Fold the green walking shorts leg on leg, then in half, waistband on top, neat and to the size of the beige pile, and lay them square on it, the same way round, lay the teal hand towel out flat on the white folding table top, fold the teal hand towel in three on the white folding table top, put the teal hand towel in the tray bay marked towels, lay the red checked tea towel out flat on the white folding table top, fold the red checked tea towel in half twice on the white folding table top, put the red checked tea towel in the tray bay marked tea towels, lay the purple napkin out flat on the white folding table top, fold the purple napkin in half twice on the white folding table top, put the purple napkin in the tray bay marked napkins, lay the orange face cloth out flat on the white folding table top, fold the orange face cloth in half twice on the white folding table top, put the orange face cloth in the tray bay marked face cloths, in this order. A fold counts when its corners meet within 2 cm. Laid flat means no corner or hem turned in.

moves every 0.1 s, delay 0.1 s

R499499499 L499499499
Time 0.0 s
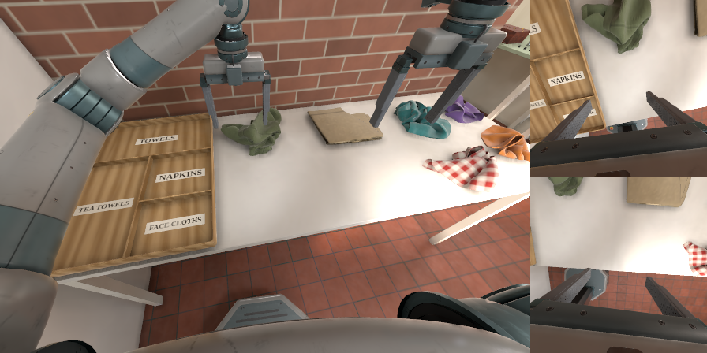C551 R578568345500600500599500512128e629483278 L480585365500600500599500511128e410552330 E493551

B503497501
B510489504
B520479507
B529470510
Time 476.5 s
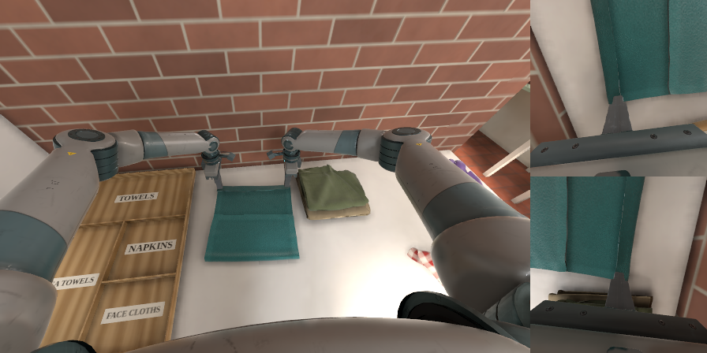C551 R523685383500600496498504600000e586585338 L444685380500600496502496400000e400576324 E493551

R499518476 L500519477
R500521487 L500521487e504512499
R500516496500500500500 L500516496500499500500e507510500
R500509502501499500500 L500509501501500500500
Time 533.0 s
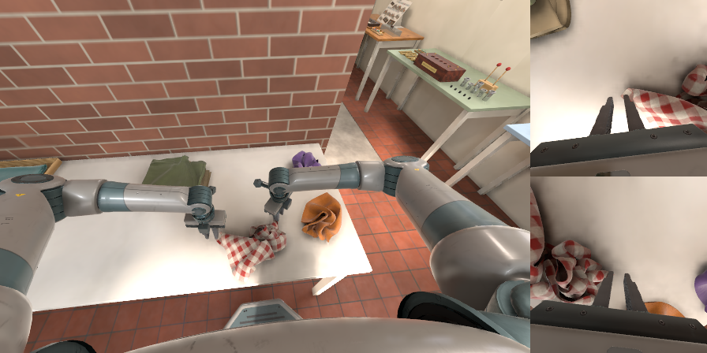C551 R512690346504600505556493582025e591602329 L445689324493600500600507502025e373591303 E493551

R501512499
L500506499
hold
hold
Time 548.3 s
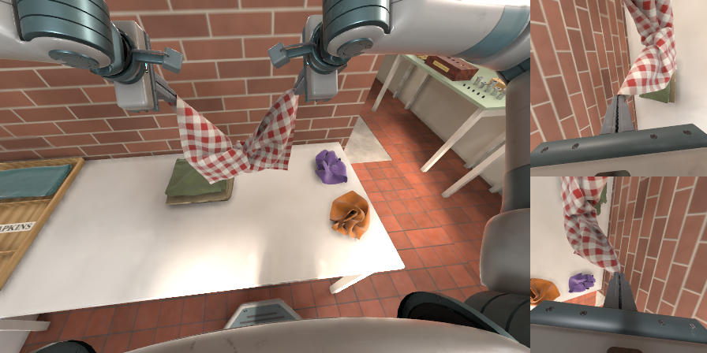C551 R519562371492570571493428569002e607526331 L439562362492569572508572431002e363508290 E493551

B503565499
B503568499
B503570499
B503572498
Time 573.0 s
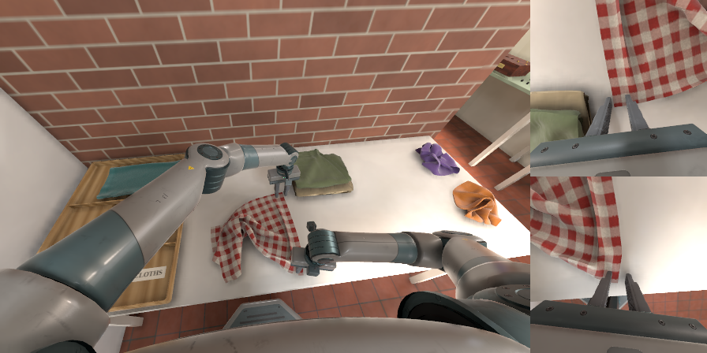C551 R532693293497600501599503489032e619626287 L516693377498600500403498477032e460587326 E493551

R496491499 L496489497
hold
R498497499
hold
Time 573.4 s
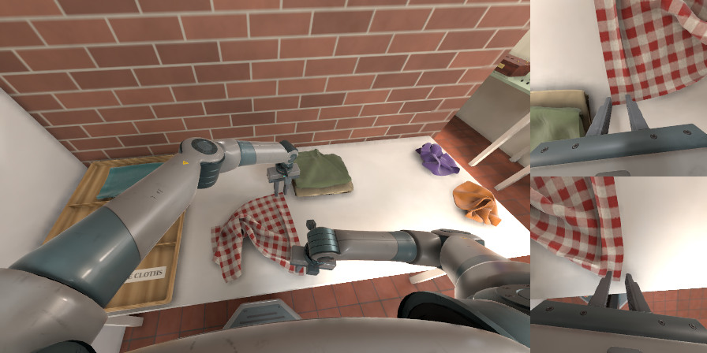C551 R532691293497600500599503488032e618626288 L515690376498600500403498477032e458585327 E493551

hold
hold
R498502499500499499500 L500501499
R498504498500498499500 L501505499501501499500
R497508498500496498500 L502509499501502499500
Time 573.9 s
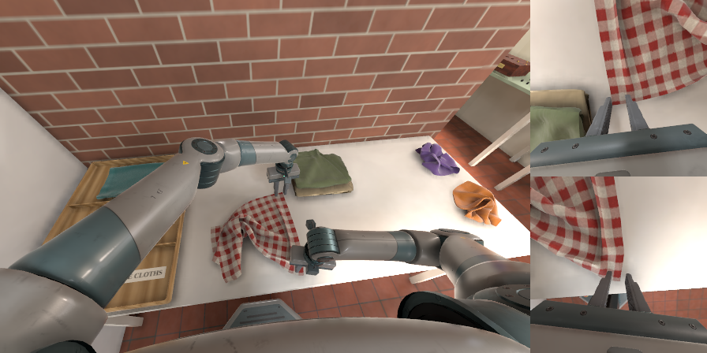C551 R531691293497600500599503489032e618626288 L515691376498600499403498477032e458585327 E493551

R496510499500495497500 L502512500
R496511499500495497500 L502511499500502499500
R497509499500496497500 L502509499500502499500
R498506498 L502505499
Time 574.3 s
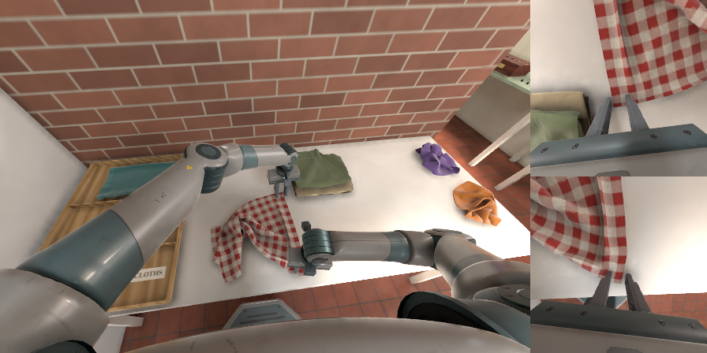C551 R531694293500600500600500494031e615628290 L516694377499600500402499479032e460588325 E493551

R498505498
hold
hold
hold
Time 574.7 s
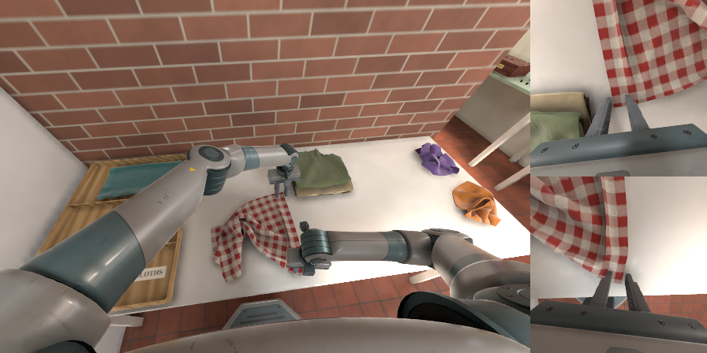C551 R530694294500600501600500495031e614628290 L516694377499600500402499480033e462589325 E493551

R499505499499500499495 L500504498500500498495
hold
R499504499
L499504498500500499500
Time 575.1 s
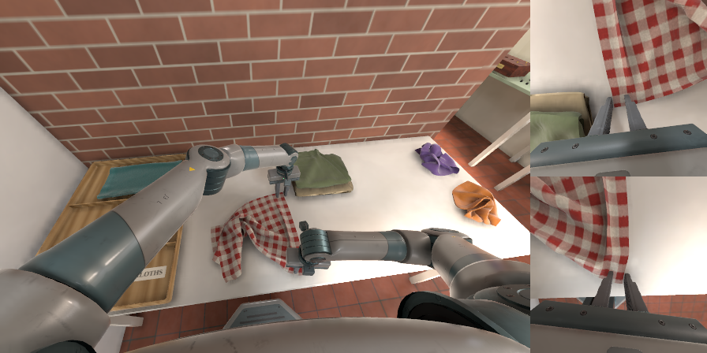C551 R530694294500600500600500495026e614628291 L517694377499600500402499480028e461589325 E493551

R500504499500500499495 L499504498500500499494
hold
R500504499500500499494 L499504498500500499493
hold
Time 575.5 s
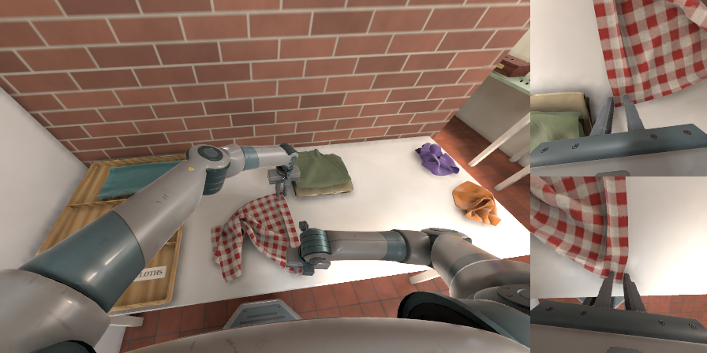C551 R530694294500600500600500495017e614628291 L516694377499600500402499480017e461589325 E493551

L499505498
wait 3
R500504499500500499494 L498504498500500499493
R499504498500500499492 L498504498500500499491
R500503498500500499497
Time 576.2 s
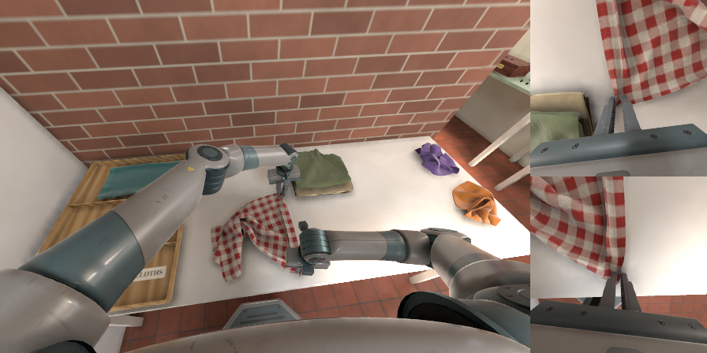C551 R530694294500600500600500496007e614628291 L516694377500600500402500481007e460589326 E493551

R500503498 L499503498500500499497
R501503498499500499497
L499503498500500500505
R500503499499501499505
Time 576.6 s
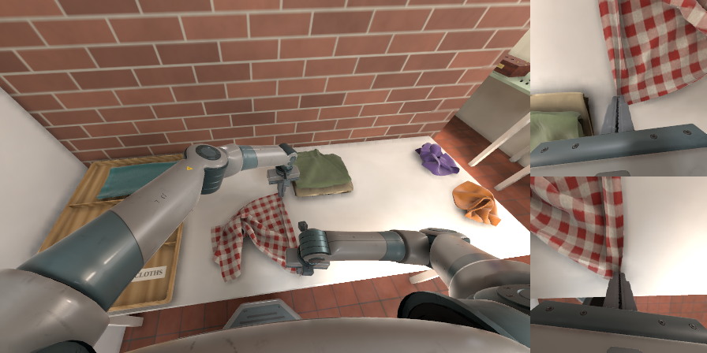C551 R529694293500600500600500496002e613629291 L516694377500600500402500481002e460589326 E493551

R500503499500501499495 L499503498500500500495
hold
R500503499500500500500
hold
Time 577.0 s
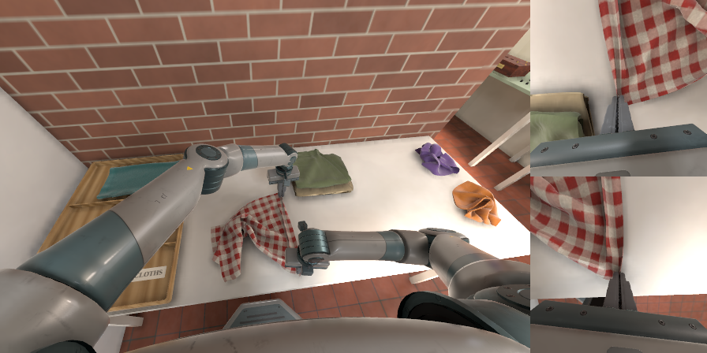C551 R529694293501600500600499495002e613629291 L516694377500600500402500481002e460589326 E493551

hold
hold
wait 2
R500496499500496499500 L496497498
R500489499500491500500 L493489499500499500500
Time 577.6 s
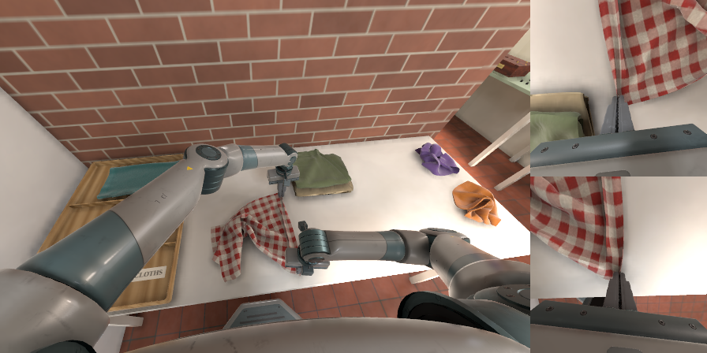C551 R529694293500600500600500496002e613629291 L516694377500600500402500481002e460589326 E493551

R500479500500485500500e501487516 L488478500500498500500
R500470502500481500500e501482522 L484468501500497499500
R499464504500479500500 L480462500500495499500e469469514
R499462506500478499500 L476459500500492499500e464466513
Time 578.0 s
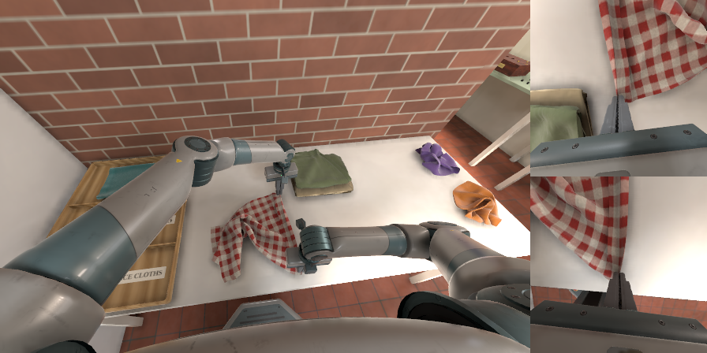C551 R529687294500600501599500514002e613624296 L512687377500600500402500478002e451582329 E493551

R500460510500479498500 L470457500501488498500e457464512
R502458514501479497500 L463455500501484497500e449464510
R503455518501480496500e493463541 L456453501501482497500e442463507
R504452521502480496500e493451550 L451452500501481496500e439463503
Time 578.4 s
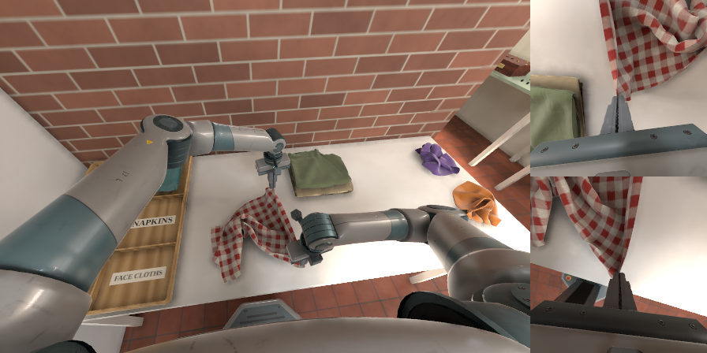C551 R530676297501600501594498534002e612620302 L504676377502600502406503466002e441573332 E493551

R504451525502480496500e494442552 L448451500501480496500e438463499
R504450529502481496500e495441546 L446451500501480496500e439464495
R504451532501481495500e496436542 L447451498501480496500e440465492
R503450534501481495500e496437537 L447451496501480496500e441465488
